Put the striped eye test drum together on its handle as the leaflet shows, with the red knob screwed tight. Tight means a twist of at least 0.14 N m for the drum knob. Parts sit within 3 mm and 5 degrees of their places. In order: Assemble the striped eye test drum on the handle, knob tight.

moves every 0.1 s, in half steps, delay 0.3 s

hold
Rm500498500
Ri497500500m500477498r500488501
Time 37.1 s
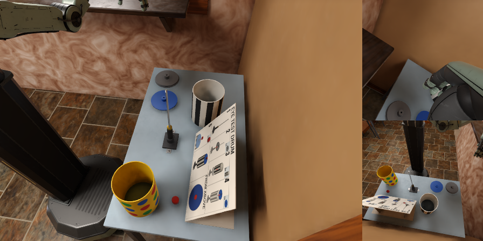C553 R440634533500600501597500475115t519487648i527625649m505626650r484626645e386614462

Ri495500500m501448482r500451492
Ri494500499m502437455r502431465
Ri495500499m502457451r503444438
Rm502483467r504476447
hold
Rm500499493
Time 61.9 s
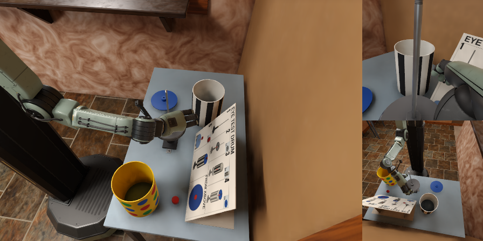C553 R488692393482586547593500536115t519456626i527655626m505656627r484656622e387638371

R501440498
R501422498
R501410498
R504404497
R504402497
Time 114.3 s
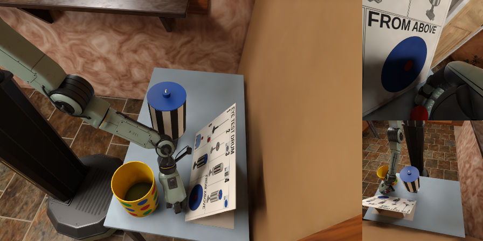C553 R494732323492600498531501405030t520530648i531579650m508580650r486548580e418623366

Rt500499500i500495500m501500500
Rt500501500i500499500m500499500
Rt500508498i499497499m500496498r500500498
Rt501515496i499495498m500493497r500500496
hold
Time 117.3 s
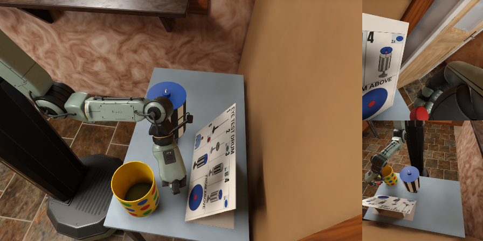C553 R494676324493600497535500406021t520534648i530573650m508575649r486551567e400633370

R499440524499470502500
R500442527500466500500
R501444530500466500500
R499444529502466501500
R499446529502466501500
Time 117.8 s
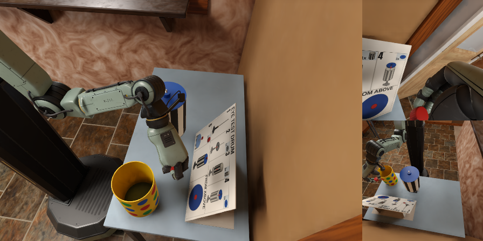C553 R494659331494600495558500419021t520534648i530573650m508575649r486551567e398634371

R499448529502466501500
R498450530500464500500
R497456532500464500500
R498464535502464501500
R499470538502466501500
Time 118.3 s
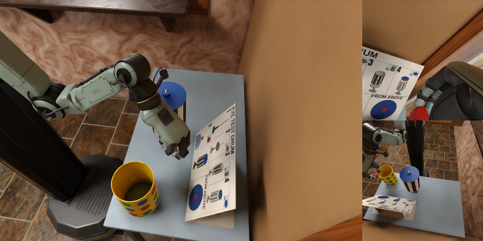C553 R494645338495600493580500440021t520534648i530573650m508575649r486551567e398634371

R497480541502466501500
R495488545502464501500
R493492546502466501500
R493492546500466500500
R494492546500464500500
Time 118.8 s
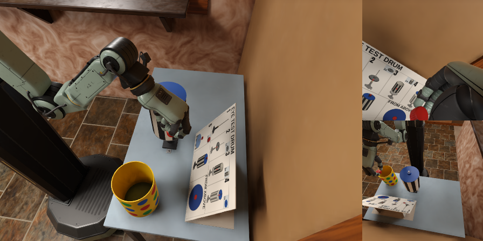C553 R493638350497600492596500471021t520534648i530573650m508575649r486551567e397635371

R494494546502464501500
R494494546502466501500
R495494545502466501500
R494494546502466501500
R494492546502464501500
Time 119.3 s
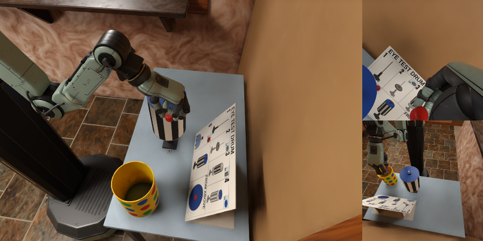C553 R491636363500600491600501505021t520534648i530573650m508575649r486551567e396635372

R494492546502464501500
R495492545502466501500
R493492544502466501500
R493492544503464499500
R494494546502464501500
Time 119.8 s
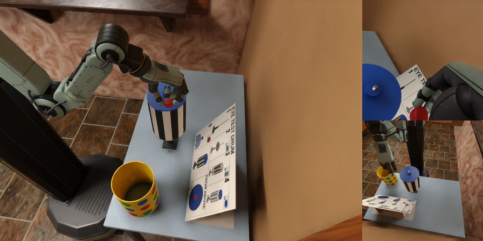C553 R490634376502600491593501538021t520534648i530573650m508575649r486551567e397634373

R494494546500466500500
R495496545500466500500
R495498540502464501500
R496502534502464501500
R497508528502466501500
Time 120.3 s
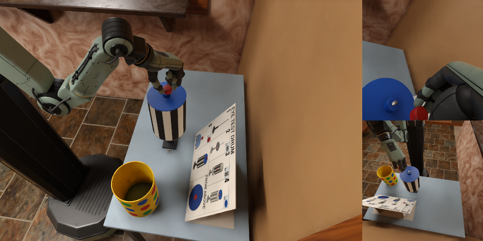C553 R488633389505600493574501567021t520534648i530573650m508575649r486551567e401633374

R498510521502470501500
R498510517502476501500
R496510512500480500500
R498506508500486500500
hold
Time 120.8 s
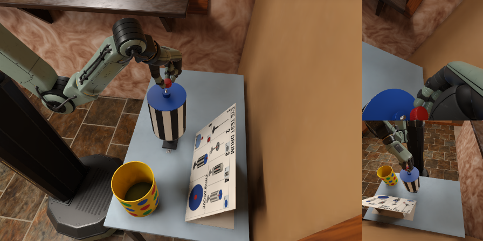C553 R487634397507600495551501586021t520534648i530573650m508575649r486551567e404632375

R500500500t501519495m500492498
hold
hold
hold
Rt501518495i499491497m499490496
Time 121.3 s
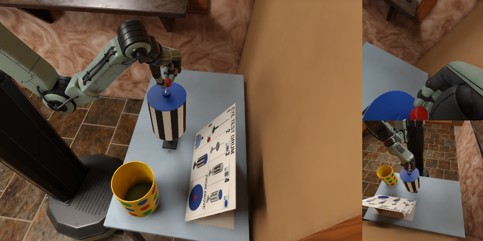C553 R486635398507600496545501589021t520534648i530573650m508575650r486551567e405631375

hold
hold
R500502500
R498506499
R498510499
R496512498
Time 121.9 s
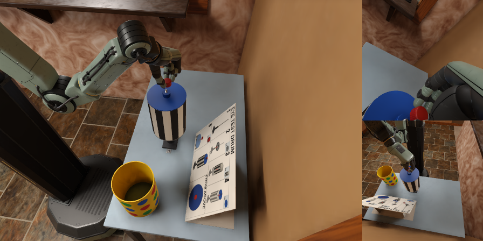C553 R486635398507600496545501589020t520534648i531573650m508575650r486551567e405631375

R496514498
R496516500
R497514501
R498512499
R498508499
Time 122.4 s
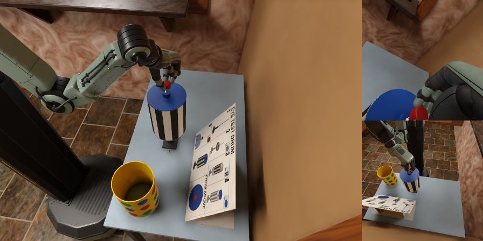C553 R486639397507600496545501589020t520534648i531573650m508575650r486551567e402633375

R498506499
hold
hold
hold
hold
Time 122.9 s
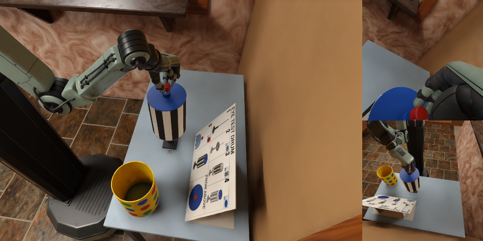C553 R485641397507600496545501589020t520534648i531573650m508575650r486551567e401633375

hold
R500500500
R500502500
R500504500
R500504500
R500504500
R500506500
R500506500
R500504500
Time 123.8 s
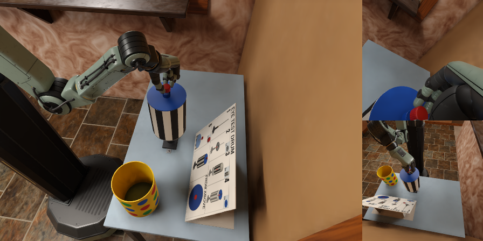C553 R485642397507600496545501589020t520534648i531573650m508575650r486551567e400633375

hold
R502500501
hold
hold
hold
hold
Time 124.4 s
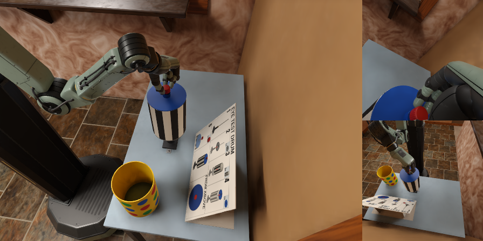C553 R485643397507600496545501589020t520534648i531572650m508575650r486551567e400634375

hold
R502502501
R502504501
hold
R502506501
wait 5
R502504501500508500500
R502506501500518500500
R502506501500528500500
R503506499500534500500
R503506499500536500500
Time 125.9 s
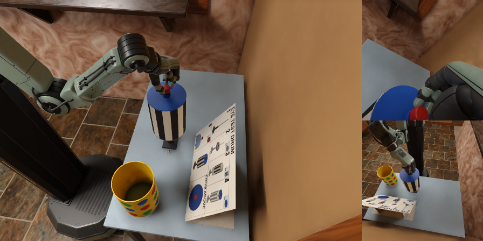C553 R485643397507600495551501586020t520534648i531572650m508575650r486551567e398634375

R503506499500538500500
R503504499500538500500
R503506499500536500500
R501506498500536500500
R501506498500538500500
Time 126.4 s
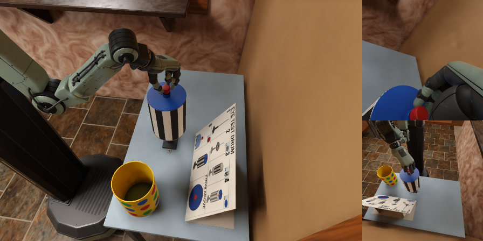C553 R485643398505600493575501566020t520534648i531572650m508575650r486551567e392637378

R501506498500538500500
R501506498500536500500
R501506498499536502500
R500506496499536502500
R500506496500538500500
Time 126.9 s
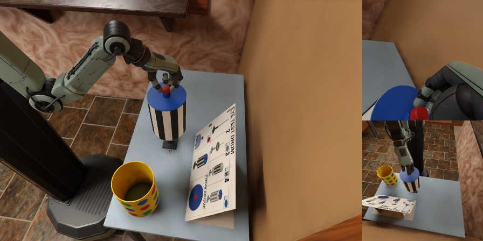C553 R486644398503600492594500534020t519534648i531572650m508575650r486551567e388638380

R499506497500538500500
R499506497500536500500
R499506497499536502500
R499506497499538502500
R499506497499538502500
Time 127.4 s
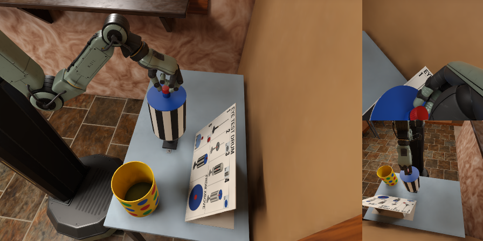C553 R486644397500600492600500503020t519534648i531572650m508575650r486551567e387638383

R497506496499536502500
R497506496499536502500
R497506496499538502500
R497506496500538500500
R497506496500536500500
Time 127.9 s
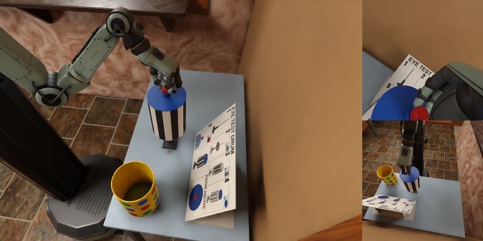C553 R487644397497600493595500469020t520534648i531573650m508575650r486551567e391637387

R497506496499536502500
R497506496499532502500
R496506498499524502500
R495506497499512502500
R495506497499504502500
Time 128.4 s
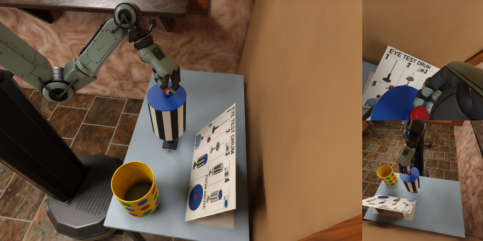C553 R487644397495600494579500438020t520534648i531573650m508575650r486551567e396634391

hold
hold
hold
Rt501509498i499495499m500495499
Rt500501500i500499500m500499500
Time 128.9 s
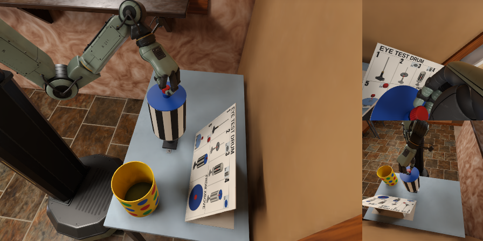C553 R487644397495600494574500432022t520534649i532573650m508575650r486551567e397634392

Rt500499500i500501500m500501500
hold
Rt500499500i500501500m500501500
Rm500501500
Rt500495500i499504500m500505500r500500501
Rt499492500i500511499m500509499r500498506
Rt499490500i500515499m500511500r500499506
Rt500494500i499511500r500499507
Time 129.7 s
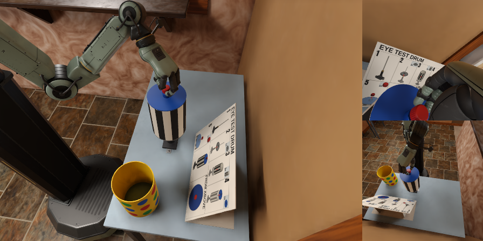C553 R486644396494600494574500432025t520532649i532576650m508577650r486551567e396634392

Rt500498500i499503500r500499506
Rr500499505
Rr500499503
hold
hold
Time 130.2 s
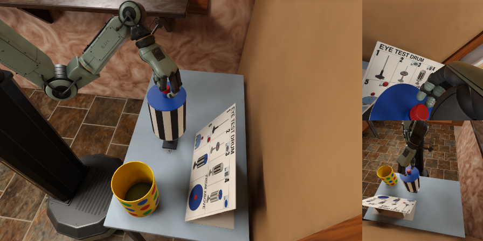C553 R486644396494600494574500432048t519523649i531590650m508589650r486549578e396634392

R500500500507488495500
R497498501514476489500
R496498498511464492500
R498498499505452496500
R500500500501440498500
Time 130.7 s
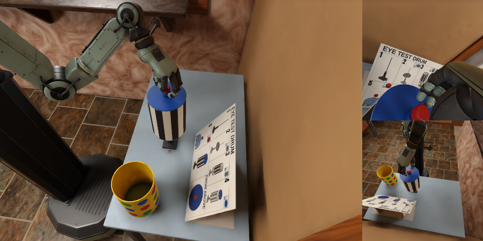C553 R486644397498600499579501439047t519523649i531589650m508589650r487548579e393636389

R500502500500432500500
R500500500500428500500
R501500498503426499500
R501500498503426499500
R501500498500426500500
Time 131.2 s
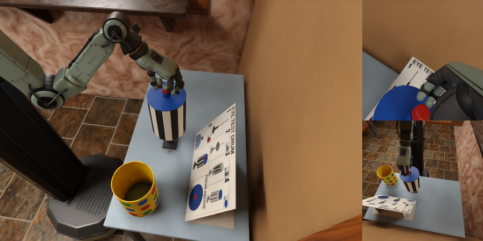C553 R486644397499600500600501494047t519523649i531589650m508589650r487548579e387638383

R501498498500428500500
R501500498502428501500
R502500501502426501500
R500500500502428501500
R501500498502436501500
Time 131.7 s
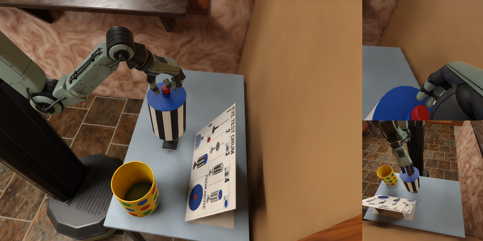C553 R486644397500600499575501566047t519523649i531589650m508589650r487548579e393636377

R501500498501446503500
R500498500499462502500
R500498500500474500500
hold
hold
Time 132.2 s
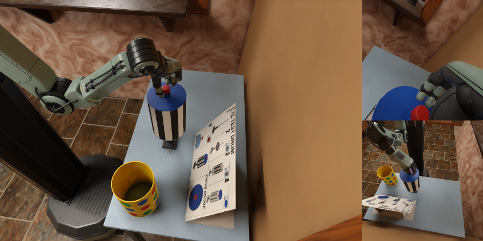C553 R485644397500600499536501593047t519523649i531589650m508589650r487548579e405631374

R500500500499500502500
hold
hold
hold
Rt500503500i500497500m500496499
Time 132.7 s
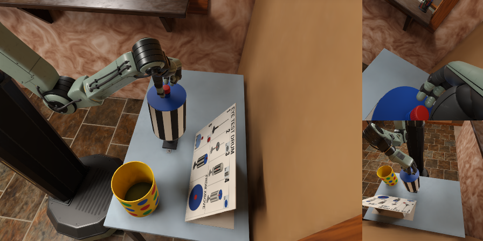C553 R485644397499600499530501595047t519523649i531589650m508589650r487548579e407630373

Rt500505500i500496500m500494499
Rt500505500i500496500
Rt500504500i500496500m500496500
Rt500504500i500496500m500496500
Rt500504500i500496500m500496500
Rt500504500i500496500m500496500
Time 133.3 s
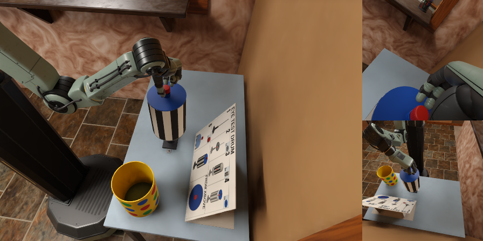C553 R485644397499600499531501595038t519527649i531585650m508583649r487548579e407630373

Rt500504500i500496500m500496500
Rt500499500i500496500m500496500
Rt500499500i500496500m501496500
Ri500496500m501496500
Ri500496500m500501500
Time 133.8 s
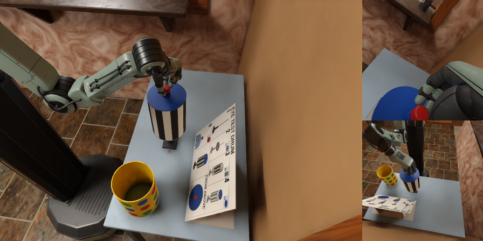C553 R485644397499600499531501595027t519532649i531578650m508577649r487548579e407630373

Ri500496500
Rt500502500i500501500m500499500
Rt501509498i499498499m500495499r500500499
Rt501513497i499496498m500494498r500500496
Rt501510498
Rt501511498i499495499m499494498r500500496
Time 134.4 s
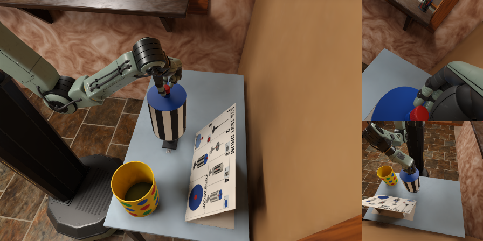C553 R485644397499600499531501595024t519532649i531574650m508575650r487548579e407630373

Rt501513497i499494499m499493498r500500497
Rr500500497
Rt501514496i499493498m500492497r500501497
R500500500500506500500t501515496r500501497
R500500500500514500500i499493498r500501497
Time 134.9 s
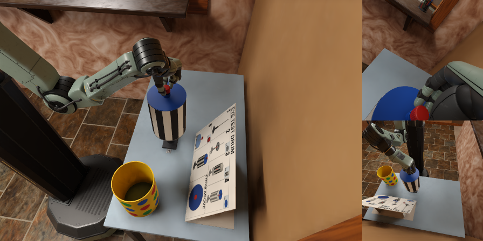C553 R485644397499600499530501595022t519533649i530573650m508574650r487548574e407630373

R500500500500522500500t501516496r500501497
R500500500500530500500i499492498r500501498
R498500499500536500500m500492497r500502498
R498500499500538500500t501517496
R498500499500536500500t501518495i499491497m499490496
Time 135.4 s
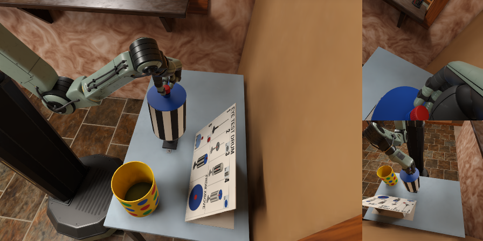C553 R485644397499600500543501590021t520533648i530573650m508574650r486550569e403632374

R498500499500536500500t502519495
R498500499498536499500
R498500499498536499500
R500502500500536500500
R498500499500536500500
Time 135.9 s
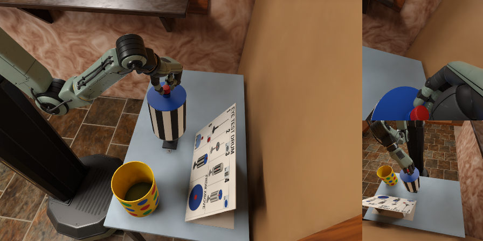C553 R486644397499600500571501570020t519534648i531573650m508574650r486552567e395635376

R498500499498536499500
R498502499498536499500
R498502499500536500500
R498500499500536500500
R498502499500536500500
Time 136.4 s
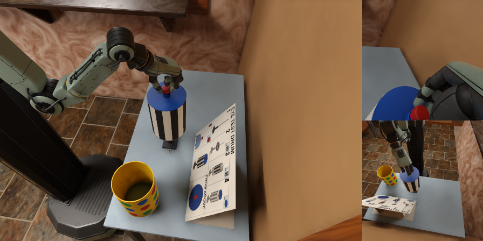C553 R486644397499600500591501541020t519534649i531573650m508574650r486552567e389637379

R499502497500536500500
R498500499499536502500
R498502499497536501500
R498502499498536499500
R498500499500536500500
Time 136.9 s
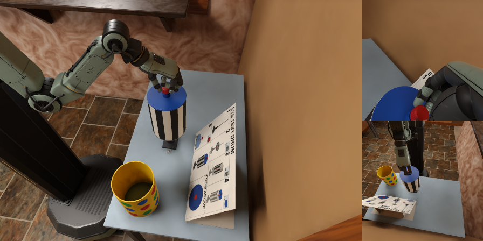C553 R486644397500600501600500507020t520534649i531573650m508574650r486552567e387638381

R498502499499536502500
R498502499499536502500
R498502499500536500500
R498502499500536500500
R496502498499536502500
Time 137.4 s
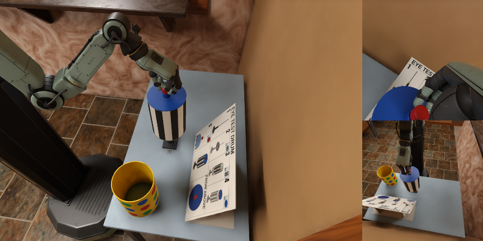C553 R486644397500600501596500472020t520534649i531573650m508574650r486552567e387638385

R498502499499536502500
R498502499499536502500
R498502499499536502500
R498502499499532502500t500517495i498490497
R498502499500526500500
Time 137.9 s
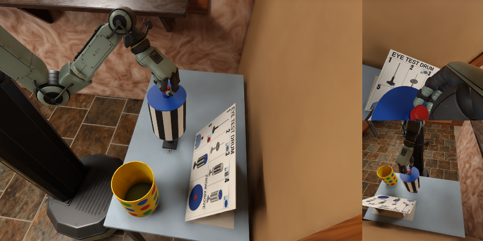C553 R486644396501600501580500440020t520534649i531573650m508574650r486552567e392636389

R498502499500518500500
hold
hold
hold
Rt500509498i499495499m500495498
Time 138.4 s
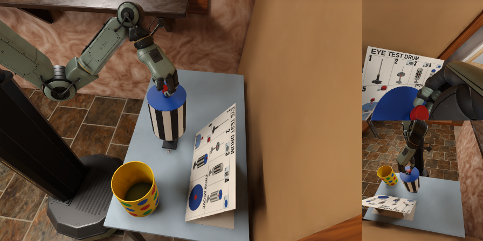C553 R487644396501600500563500423020t520534649i531573650m508574650r486552567e395634391

Rt500501500i500499500m500499500
Rt500499500i500501500m500501500
hold
R498502499t500499500i500501500m500501500
Rm500501500
Rt500495500i500505500m500505500r500500501
Rt500493500i500512499m500509500r500498505
Ri499511499m500508500r500497508
Rt500498500i499505500r500497508
Rt500501500r500499506
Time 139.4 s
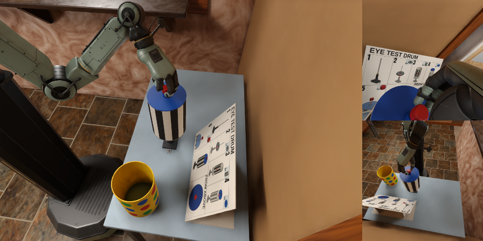C553 R486645396501600500564500423034t520528649i532581650m508581650r487551569e395635391

Rr500500504
R500498500500494500500i500499500
R500498500500480500500
R500500500502460501500r500500501
R500500500502438501500
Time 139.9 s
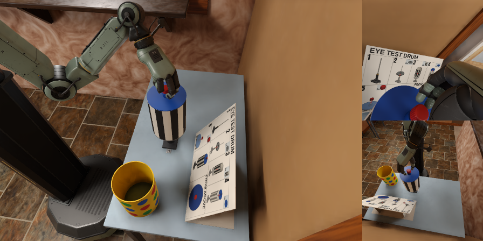C553 R486644396500600500567500426040t520527649i531586650m508585650r487548579e395635391

R500500500500424500500
R500500500501420498500
R500500500501420498500
R500500500501420498500
R501500503503418499500
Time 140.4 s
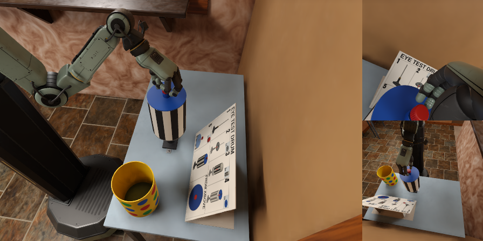C553 R486644396499600500596501473040t520527649i531586650m508585650r487548580e388638384

R501500503502418501500
R500500500502420501500
R500500500502418501500
R500500500502418501500
R500498500502424501500
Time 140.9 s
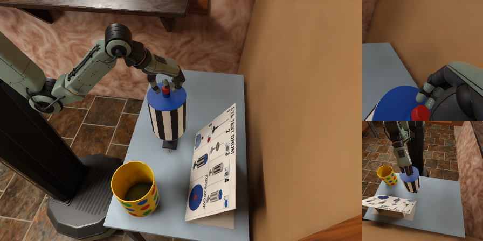C553 R486645397499600500587501549040t520527649i531586650m508585650r487548580e391637378

R500498500502432501500
R500500500502448501500
R500500500502466501500
R500500500499482502500
R500498500
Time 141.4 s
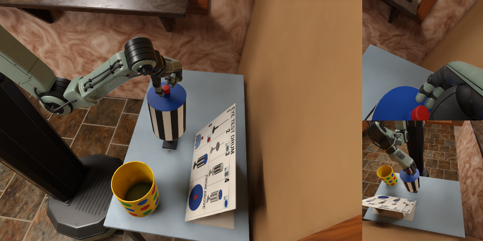C553 R485644397500600500538500592040t520527649i531586650m508585650r487548580e404632374

hold
Rt499501500i500499500m500498500
Rt499505500i500495500m500495500
Rt500505500i500495500m500494500
Rt500505500i500495500m501494500
Rt500505500i500495500m501494500
